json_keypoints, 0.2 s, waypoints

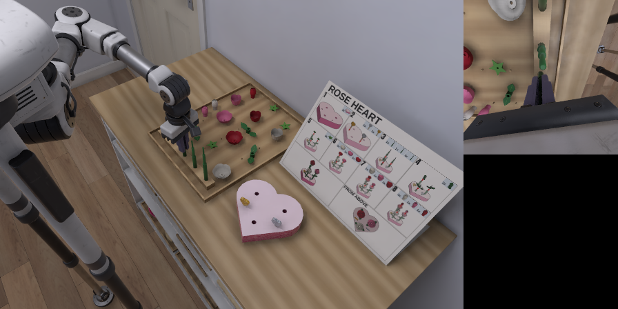R 517 -130 67, 0 0 -100, -100 10 0, 7. Base. Camera 3 -637 858, 55 35 -76, 54 -84 0
{"arm": {"points": [517.4, -130.3, 187.3, 530.6, -131.5, 67.3, 503.9, -128.9, 67.3]}, "base": [0.0, 0.0, 0.000]}

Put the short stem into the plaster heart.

{"arm": {"points": [526.2, -136.9, 226.6, 536.3, -137.9, 106.7, 516.4, -135.8, 106.6]}, "base": [-0.7, -0.4, 0.000]}
